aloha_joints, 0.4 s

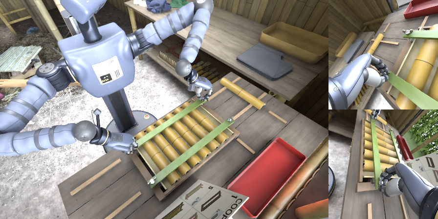R joints 88 53 -91 122 83 -51 7, 451 -94 868, 1 0 -100, 45 89 1, 8, tips 15 35 124, 24 60 125, 6 56 124, -10 43 56, -22 41 51. L joints -40 122 27 134 66 -84 131, 417 358 868, 0 0 -100, -47 -88 0, 8, tips 15 -35 124, 24 -57 126, 6 -58 125, -10 -43 56, -22 -42 51. Torso joints 580. Base. Camera 840 -104 1552, -55 29 -79, 54 84 -7
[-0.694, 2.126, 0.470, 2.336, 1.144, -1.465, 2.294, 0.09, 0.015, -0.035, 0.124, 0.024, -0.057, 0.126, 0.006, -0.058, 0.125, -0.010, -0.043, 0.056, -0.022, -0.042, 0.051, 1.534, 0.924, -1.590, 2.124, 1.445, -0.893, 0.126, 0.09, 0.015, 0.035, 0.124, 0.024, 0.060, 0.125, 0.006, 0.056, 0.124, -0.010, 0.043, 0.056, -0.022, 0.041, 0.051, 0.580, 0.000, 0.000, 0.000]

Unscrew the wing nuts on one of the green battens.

[-0.694, 2.123, 0.467, 2.336, 1.144, -1.464, 2.293, 0.21, 0.015, -0.027, 0.124, 0.024, -0.066, 0.126, 0.005, -0.066, 0.125, -0.010, -0.043, 0.056, -0.022, -0.041, 0.052, 1.534, 0.923, -1.591, 2.124, 1.445, -0.894, 0.127, 0.21, 0.015, 0.028, 0.124, 0.024, 0.068, 0.125, 0.005, 0.065, 0.124, -0.010, 0.042, 0.057, -0.021, 0.042, 0.052, 0.580, 0.000, 0.000, 0.000]
